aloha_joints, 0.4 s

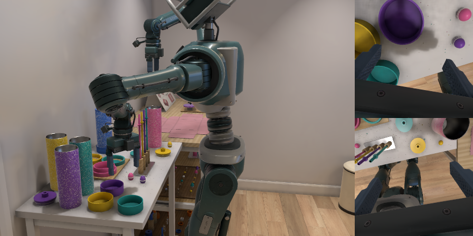R joints -10 139 35 132 -41 71 -127, 291 -199 389, 0 0 -100, 0 -100 0, 110. L joints 87 53 -118 130 -112 69 -134, 310 197 99, 0 1 -100, -59 -81 -1, 100. Torso joints 489. Base. Camera -74 1303 587, 16 -95 -25, -99 -17 0
[1.517, 0.925, -2.056, 2.265, -1.959, 1.202, -2.343, 0.91, -0.174, 2.426, 0.614, 2.297, -0.723, 1.243, -2.210, 1.00, 0.489, 0.000, 0.000, 0.000]

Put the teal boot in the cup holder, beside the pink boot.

[1.522, 1.350, -2.149, 2.385, -2.064, 1.173, -2.542, 0.91, -0.173, 2.427, 0.614, 2.297, -0.723, 1.243, -2.210, 1.00, 0.489, 0.000, 0.000, 0.000]
